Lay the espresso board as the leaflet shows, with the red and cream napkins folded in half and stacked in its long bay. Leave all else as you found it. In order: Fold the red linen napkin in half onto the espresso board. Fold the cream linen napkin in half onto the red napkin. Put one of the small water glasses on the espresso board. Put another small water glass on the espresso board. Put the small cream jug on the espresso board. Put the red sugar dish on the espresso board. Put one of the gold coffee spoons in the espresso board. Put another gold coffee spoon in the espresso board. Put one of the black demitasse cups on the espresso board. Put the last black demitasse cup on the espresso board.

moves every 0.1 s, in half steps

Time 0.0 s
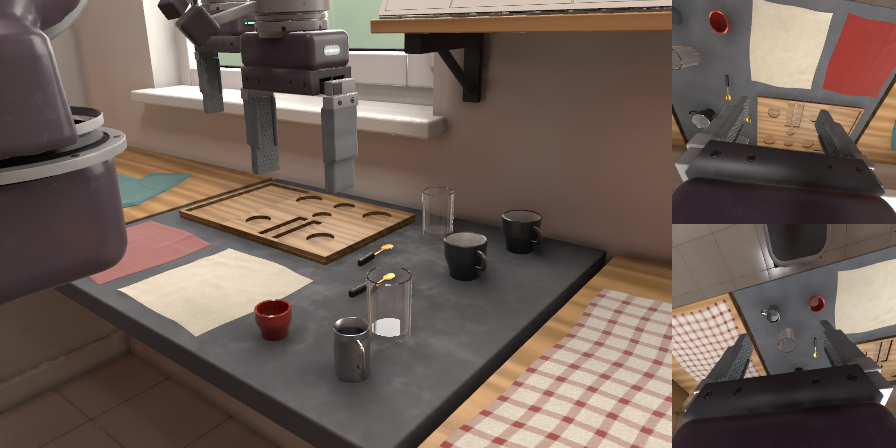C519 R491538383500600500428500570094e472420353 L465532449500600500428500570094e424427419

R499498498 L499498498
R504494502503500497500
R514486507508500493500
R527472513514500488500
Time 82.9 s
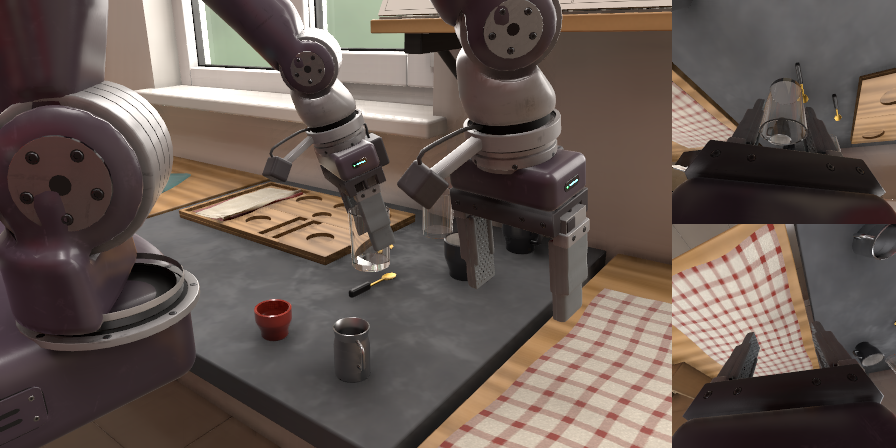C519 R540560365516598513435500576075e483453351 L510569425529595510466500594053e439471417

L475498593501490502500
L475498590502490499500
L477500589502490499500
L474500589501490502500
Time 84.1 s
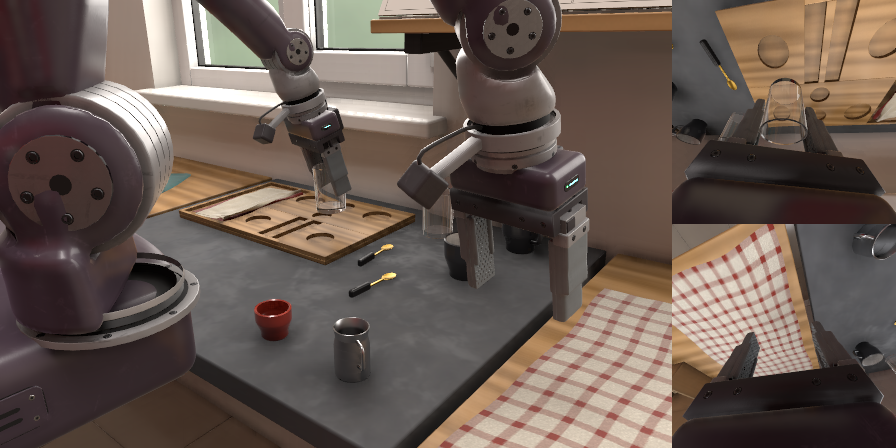C519 R540560365516598513435500576075e483453351 L495569486526595516447500585053e434474444

L472498590503490500500
L474496589503490500500
L474498589502490499500
L471504589502490499500
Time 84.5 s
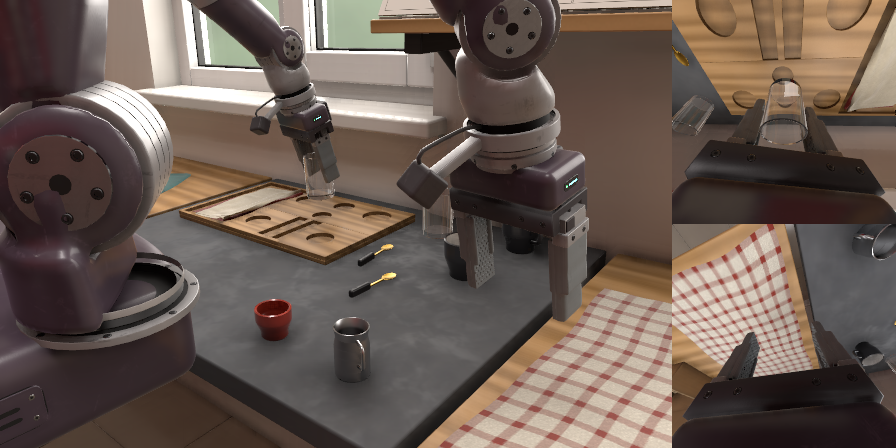C519 R540560365516598513435500576075e483453351 L491569503525595518441500581053e432479454

L471514586500490500500
L475522575501490502500
L479524561503492500500
L484520543
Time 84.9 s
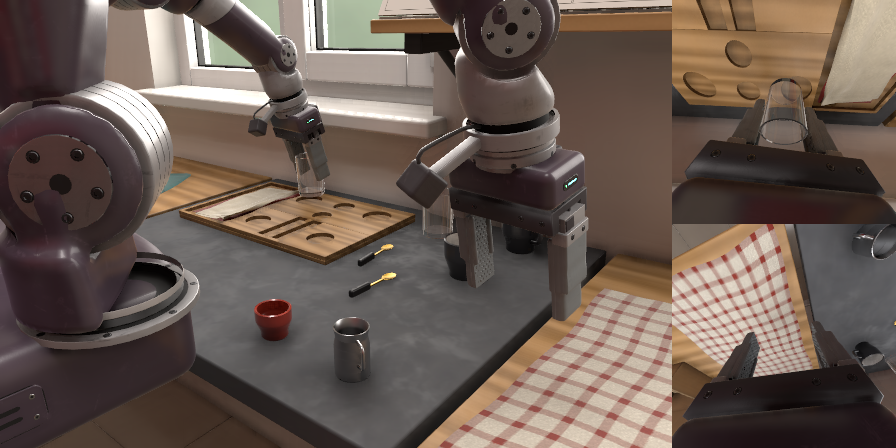C519 R540560365516598513435500576075e483453351 L486573520523595519436500577053e432486463

L489514528502498499500
L495504512
L497500503
hold
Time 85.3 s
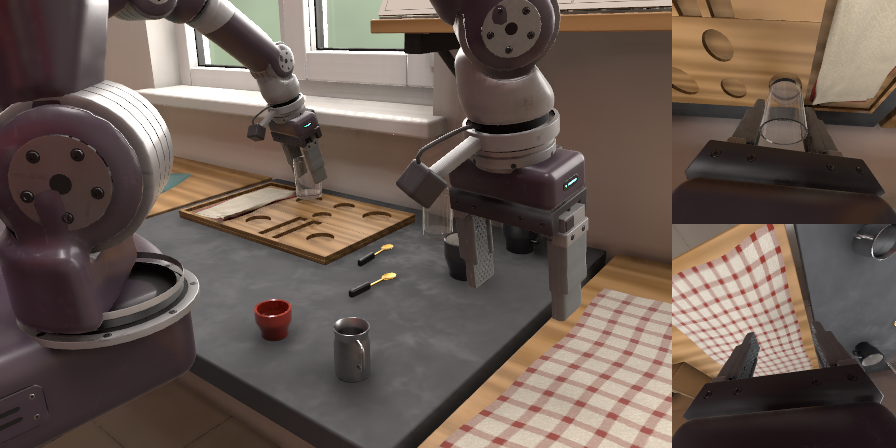C519 R539560365516598513435500576075e483453351 L484576525523595520435500576053e431489466

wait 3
L500496500
L502496499
hold
hold
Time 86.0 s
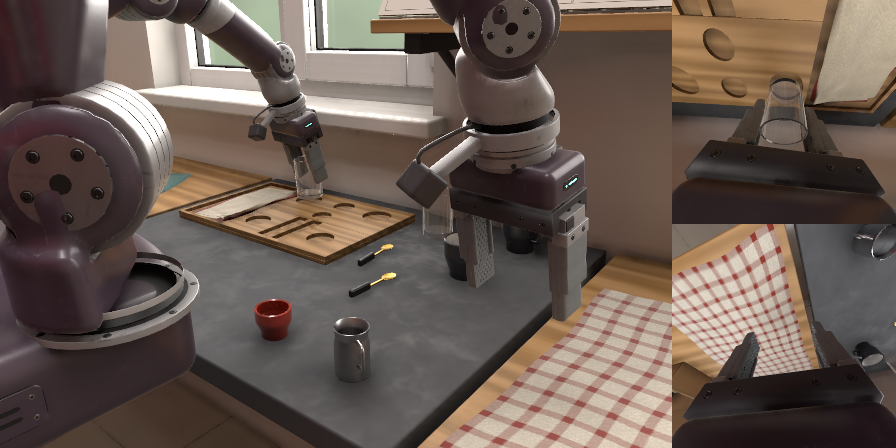C519 R540560365516598513435500576075e483453351 L484576525523595520435500576053e432489466

hold
L499500498
L497504497
L500506497
L499506498
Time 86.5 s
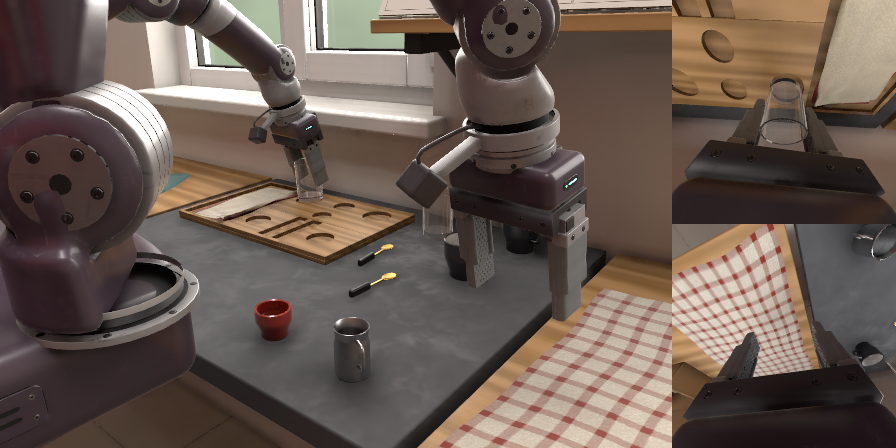C519 R539560365516598513435500576075e483453351 L484577525523595520435500576053e432490466

L499506498
L499508498
L499508498
L497506500
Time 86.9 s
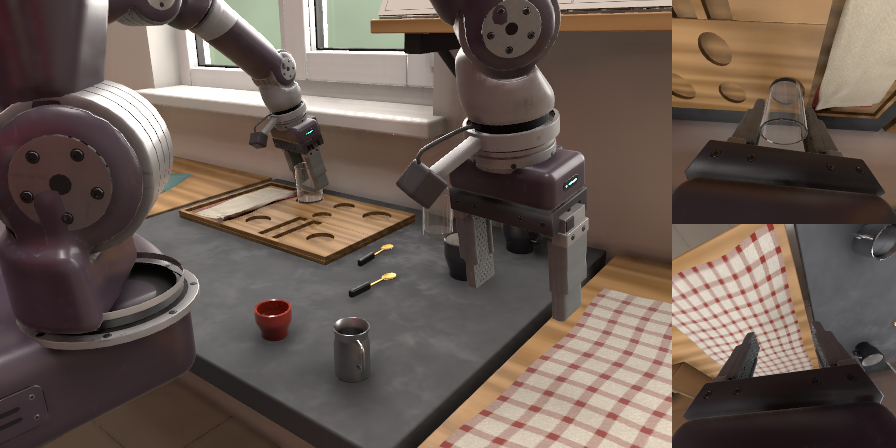C519 R539560365516598513435500576075e483453351 L485579525523595520435500576053e432491466

L497506500
L499498498
hold
hold
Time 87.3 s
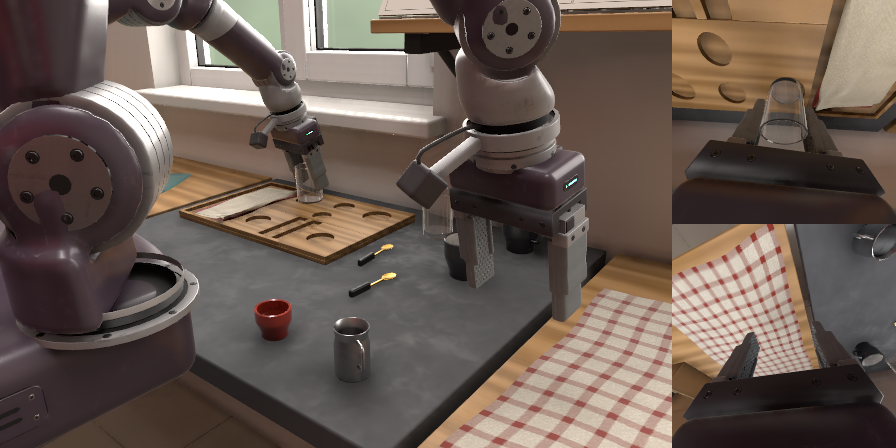C519 R540560365516598513435500576075e483453351 L485579525523595520435500576053e432491466

hold
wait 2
L497498500500500500515
L497498500500500500510
hold
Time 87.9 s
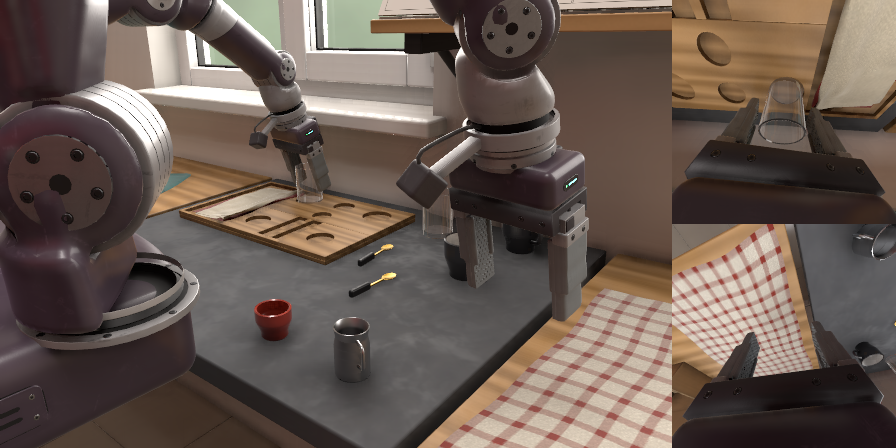C519 R540560365516598513435500576075e483453351 L484579525523595520435500576068e432491466

hold
L499498498500500500509
hold
hold
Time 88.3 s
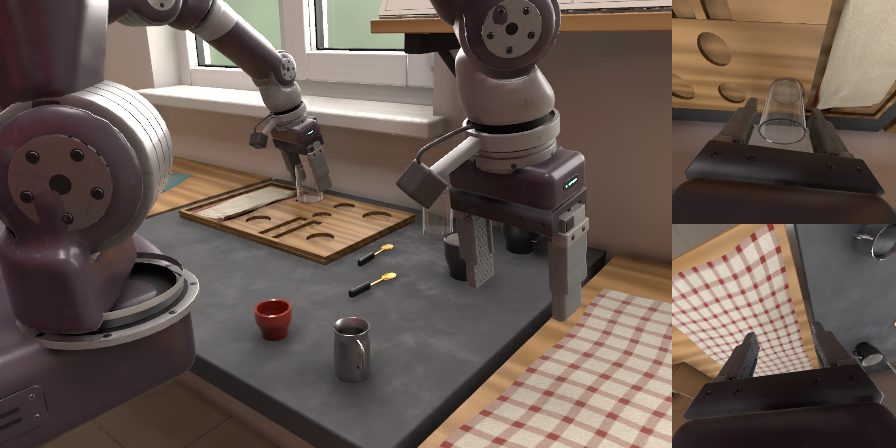C519 R539560365516598513435500576075e483453351 L484579525523595520435500576072e432491466

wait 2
L496490498
L495476497502500499503
L488460486503502495500
L484446472505504493500
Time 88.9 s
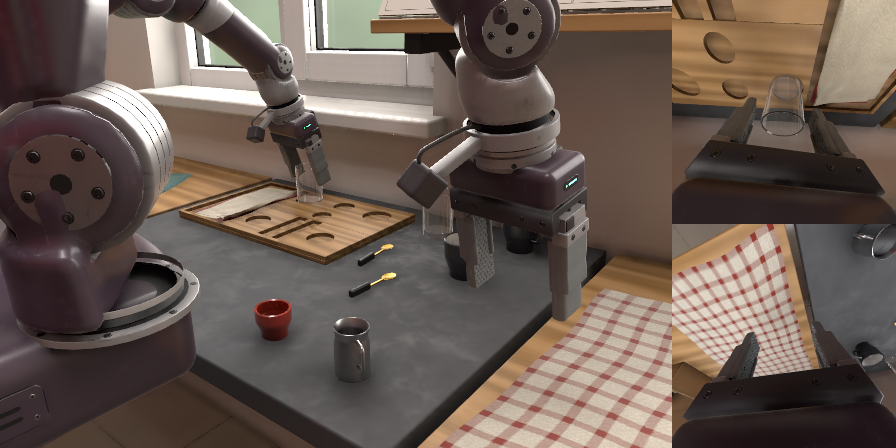C519 R540560365516598513435500576075e483453351 L484575524525594521435500576075e430487464

L490446455506508492500
L503458442508512491503
L519476436508516488500
L537492436508516488500
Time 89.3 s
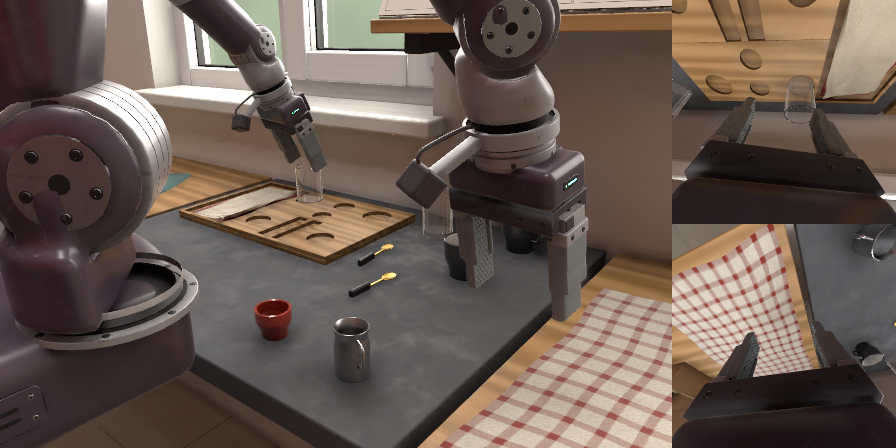C519 R539560365516598513435500576075e483453351 L484566513534591525442500581078e426476455

L548502443508516488500
L552502444506516489500
L552502444505514488500
L555500442505514488500
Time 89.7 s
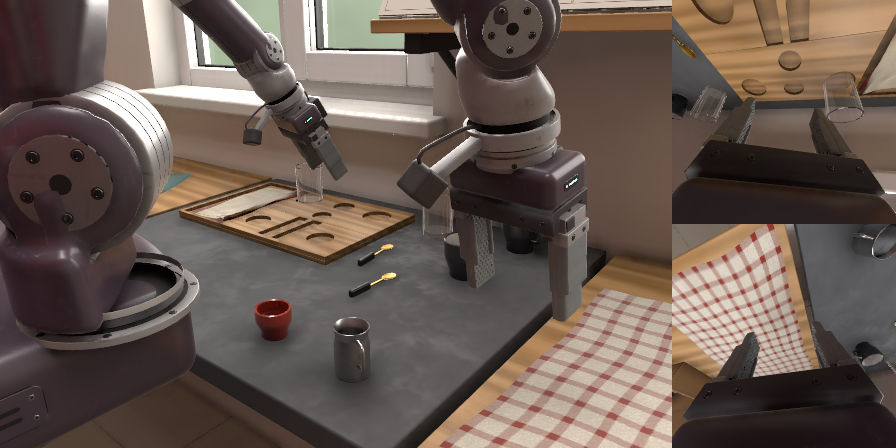C519 R540560365516598513435500576075e483453351 L495567501544586525451500587078e428475449

L557502443503514492500
L558506447502514493500
L557512450500514494500
L560516453500512494500
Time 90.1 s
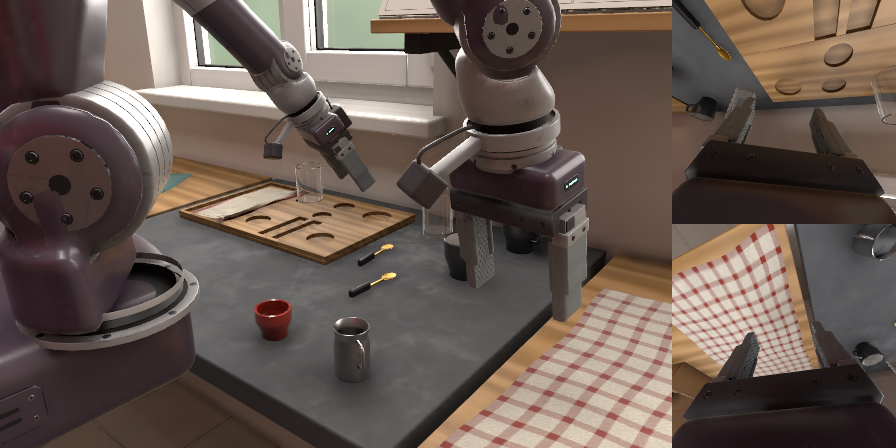C519 R540560365516598513435500576075e483453351 L508568489551583522460500592078e433478444

L564518458502512496500
L565520462502510496500
L565522468502508496500
L565524471502508496503
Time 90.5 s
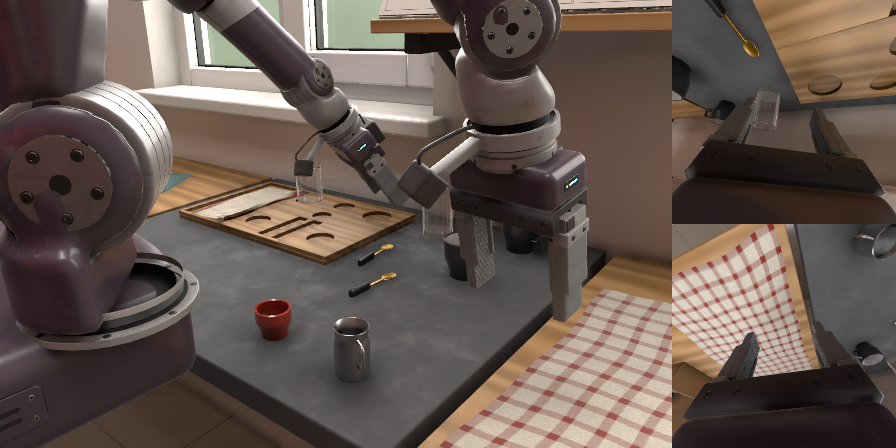C519 R540560365516598513435500576075e483453351 L522573481554582520467499594078e442484443

L567522479
L569520494499502498496
L563518509
L555514518500500497497
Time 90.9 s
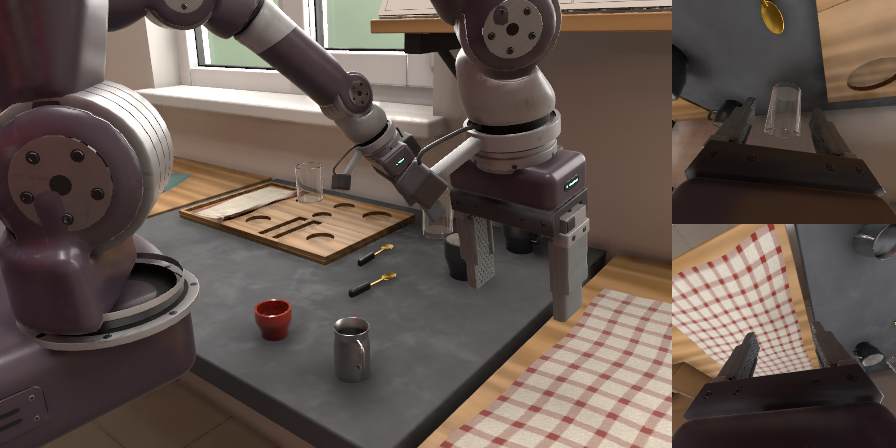C519 R540560365516598513435500576075e483453351 L536578479555582518469500595077e451494443

L543508519
L529502515
L513500509
L504498505
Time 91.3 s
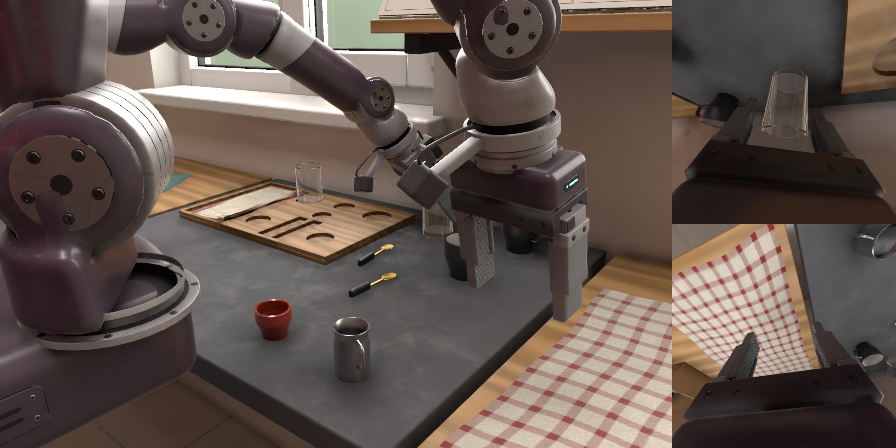C519 R540560365516598513435500576075e483453351 L543580482556581518469500595074e455501445

hold
hold
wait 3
L496498501
hold
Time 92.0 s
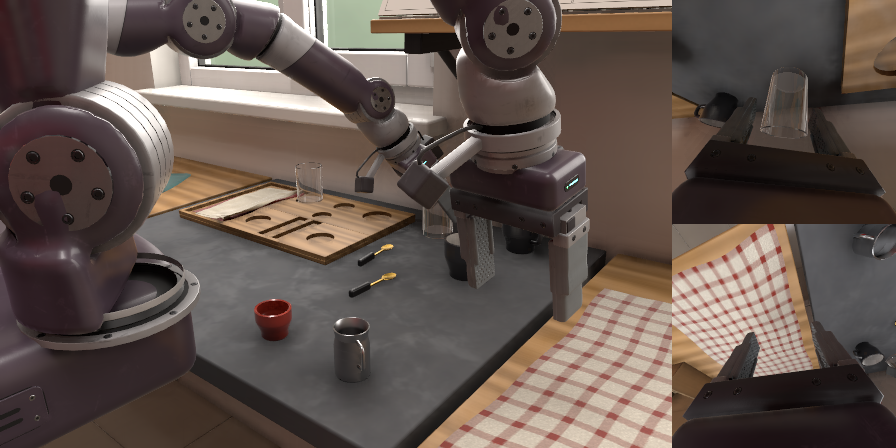C519 R540560365516598513435500576075e483453351 L543580482556581518469500595074e455501445

hold
L497498500500500500496
hold
L497498500500500500496
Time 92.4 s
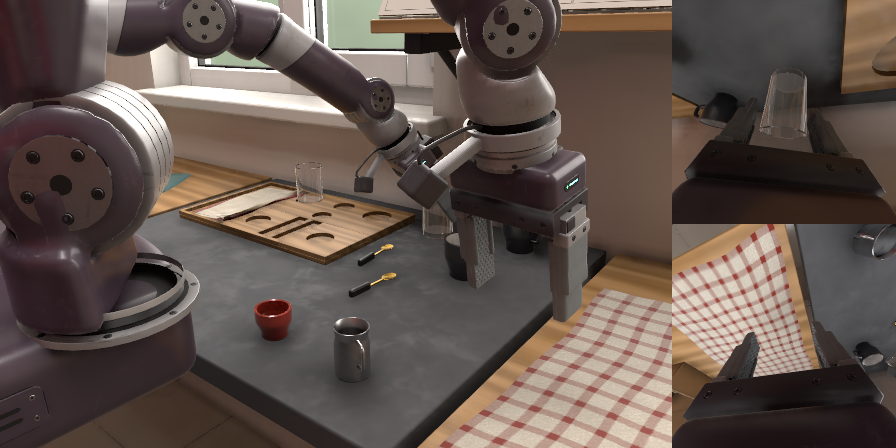C519 R540560365516598513435500576075e483453351 L543580482556581518469500595070e455501445

hold
L497498500500500500496
hold
L497498500500500500496
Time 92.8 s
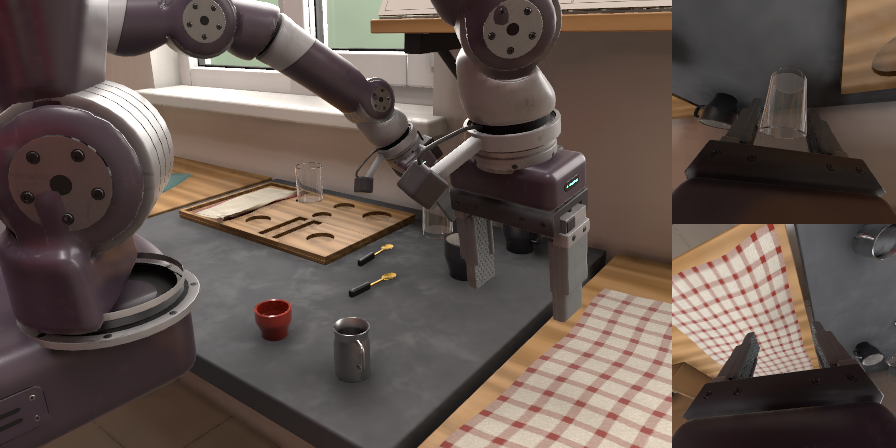C519 R540560365516598513435500576075e483453351 L543580482556581518469500595062e455501445

hold
L497498500500500500496
hold
L498496501499500498496
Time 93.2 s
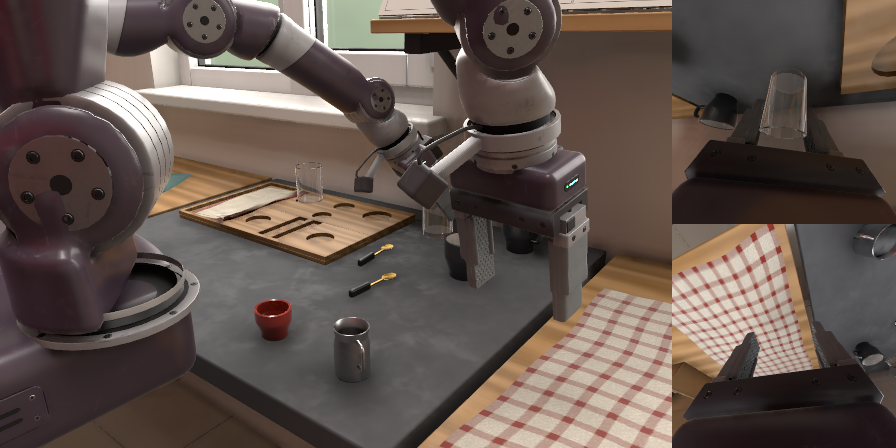C519 R540560365516598513435500576075e483453351 L543580482555581518469500595054e455501445

hold
L497498500
L497498500500500500506
hold
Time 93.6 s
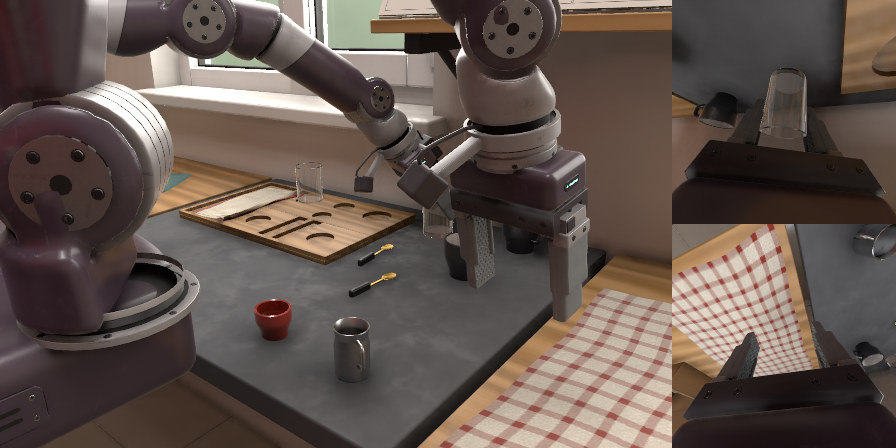C519 R540560365516598513435500576075e483453351 L543580482556581518469500595053e455501445

L497498500
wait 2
L494488500
L490476501
L480466507502498499500
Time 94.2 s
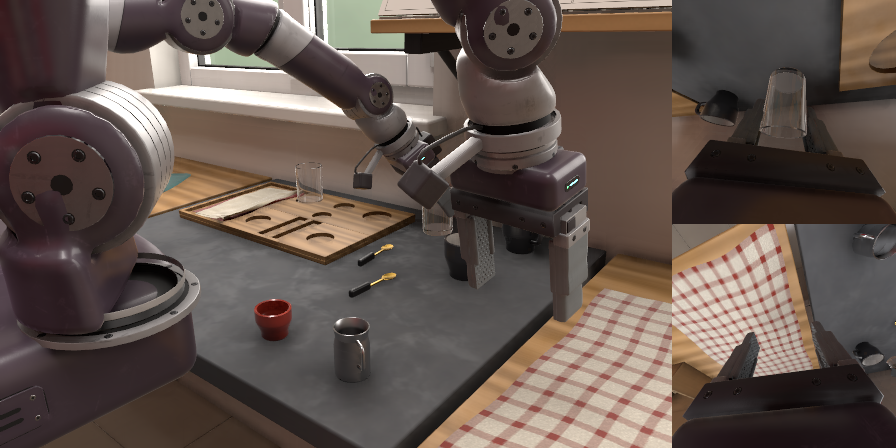C519 R540560365516598513435500576075e483453351 L543579483556581518469500595053e454499445

L465466512
L456474520500496500500
L454484526498492501500
L451492529500490503500
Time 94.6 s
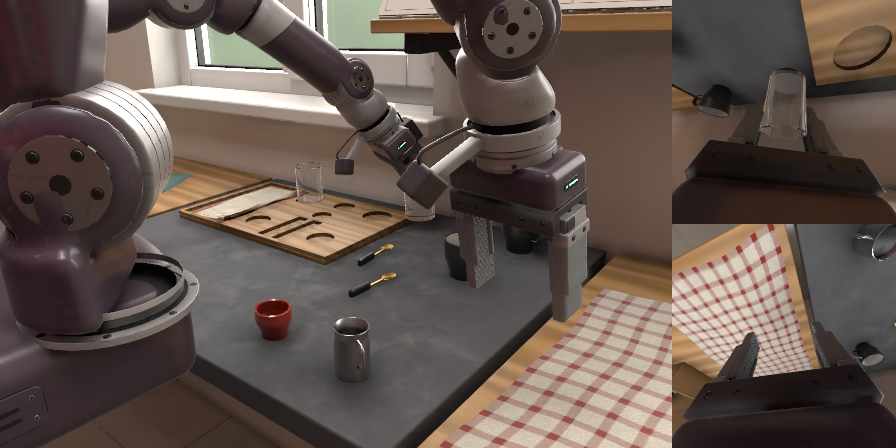C519 R540560365516598513435500576075e483453351 L534573487556581520465500594053e449492446

L450496530501490502500
L449500533500490500500
L452500533500488500500
L458502531500488500500
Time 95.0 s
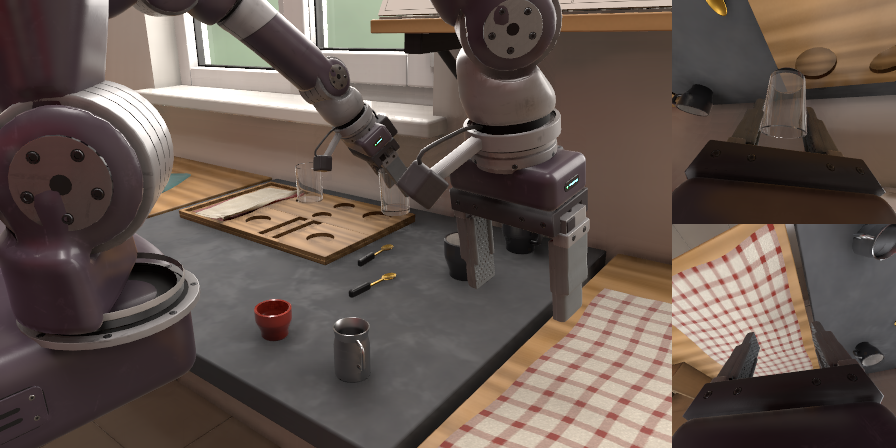C519 R540560365516598513435500576075e483453351 L526573493554581524459500591053e444488448

L466504524500490500500
L476510518
L486510512500496500500
hold
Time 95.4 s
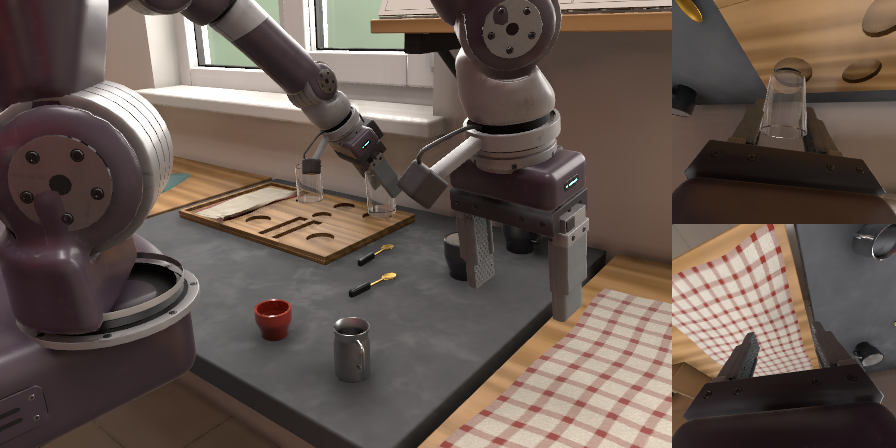C519 R540560365516598513435500576075e483453351 L520575498552581527453500588053e443488450

L496500501
hold
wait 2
L494498500
L492500499
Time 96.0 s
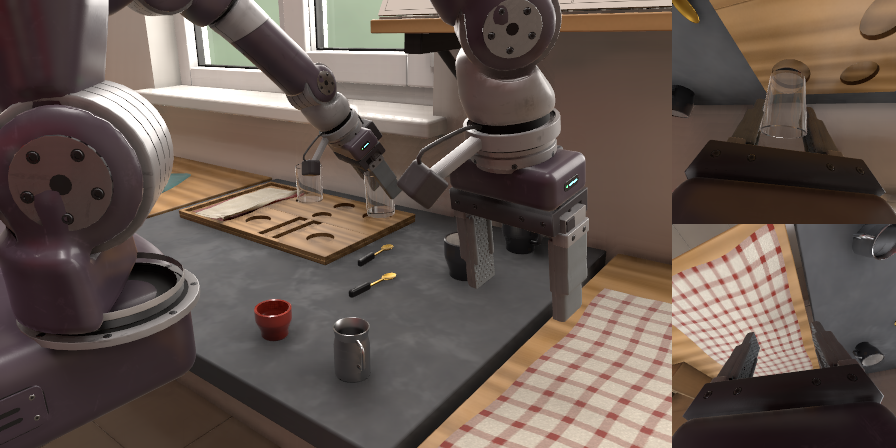C519 R540560365516598513435500576075e483453351 L519575498552581528453500588053e442488450

L490500501
L490500501
L493502501
L494506500
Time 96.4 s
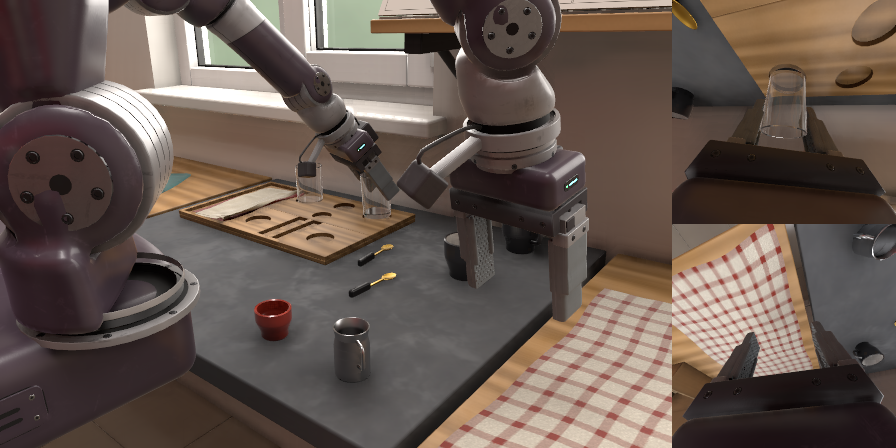C519 R540560365516598513435500576075e483453351 L518576498552581528453500588053e442488450

L497506500
L497504500
L497504500
L497506500
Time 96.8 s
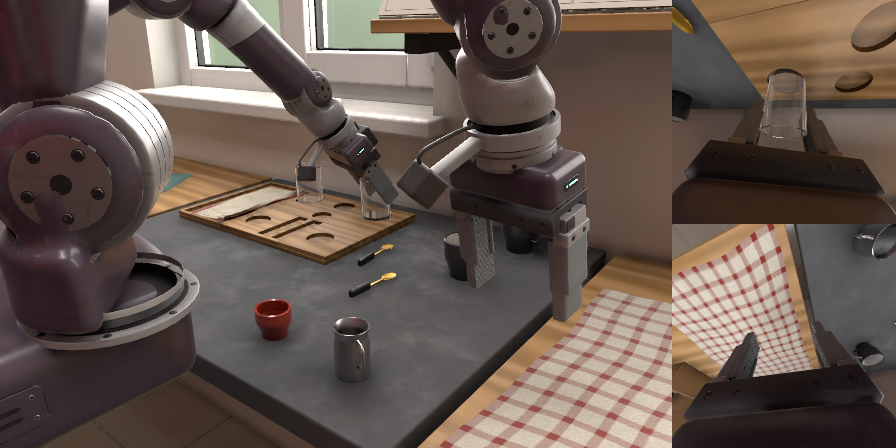C519 R540560365516598513435500576075e483453351 L517578499552581528453500588053e442489450

L499506498
L497498500
hold
hold
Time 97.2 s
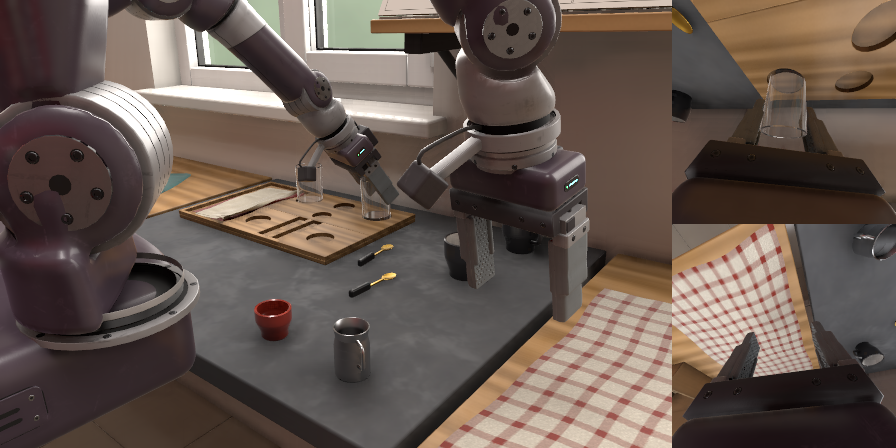C519 R540560365516598513435500576075e483453351 L518578499552581528453500588053e442489451

hold
hold
hold
L497498497500500500515
L497498497500500500511
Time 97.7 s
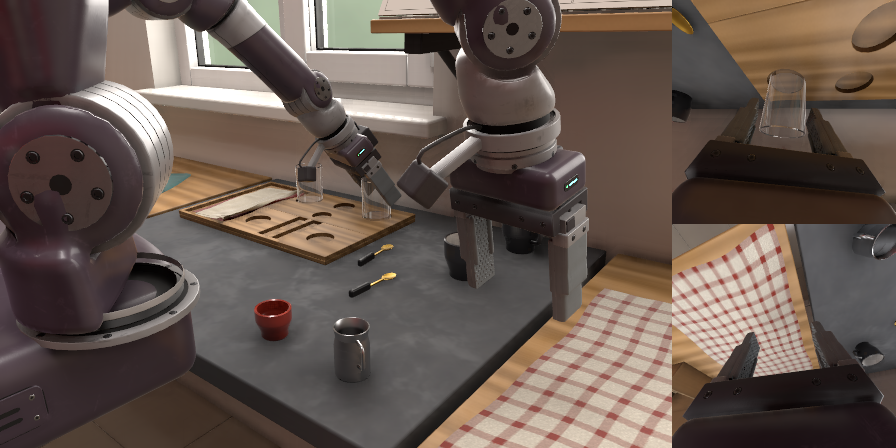C519 R540560365516598513435500576075e483453351 L517578498552581528453500588068e442489451

hold
hold
L498498501500500500510
hold
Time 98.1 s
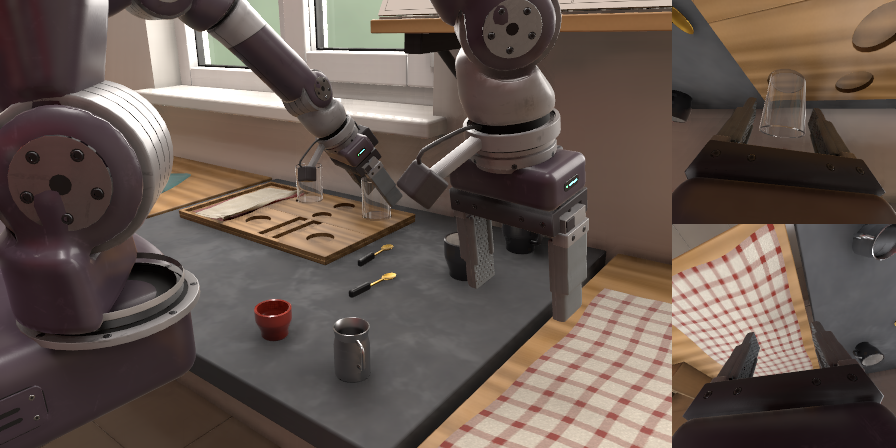C519 R540560365516598513435500576075e483453351 L518578498552581528453500588074e442489451

hold
hold
L495496497
L485486492500502500500
L473474484498504501505
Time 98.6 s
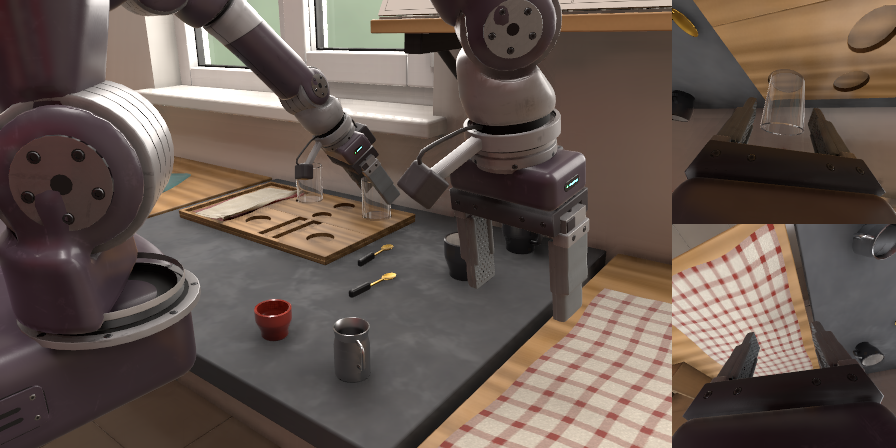C519 R540560365516598513435500576075e483453351 L516576497552581527454500589074e441488450

L455462470495508507500
L442456458495516510500
L440460452495524512497
L444472448496526514496
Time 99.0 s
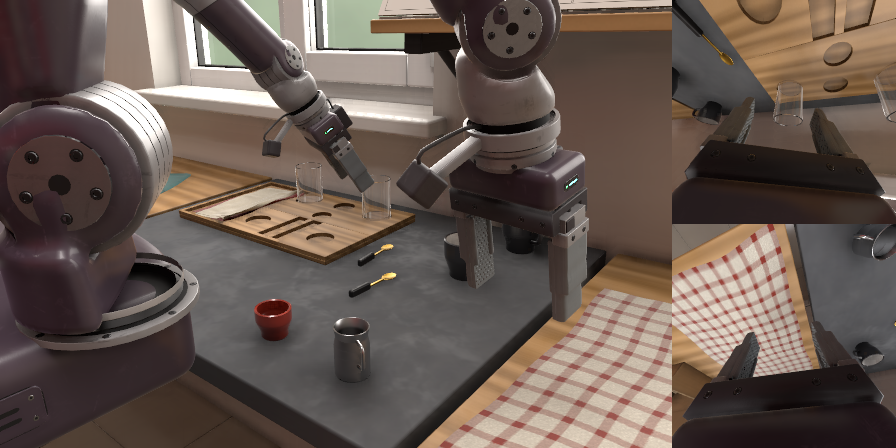C519 R539560365516598513435500576075e483453351 L504568488549585518466499594075e432478445

L456482437496528514500
L468488427496530514497
L476490420496530514500
L481492414498530513500
